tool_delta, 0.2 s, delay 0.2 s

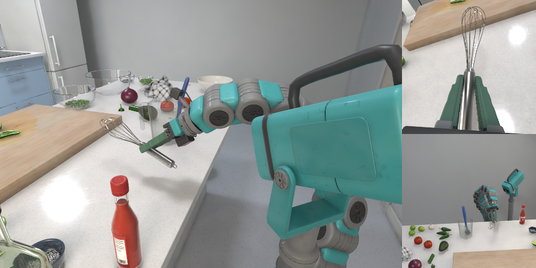R -137 325 609, -78 59 23, 47 31 83, 19. Camera 1332, 1 42 91, 100 -2 0

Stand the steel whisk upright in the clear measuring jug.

R529492479500509535481
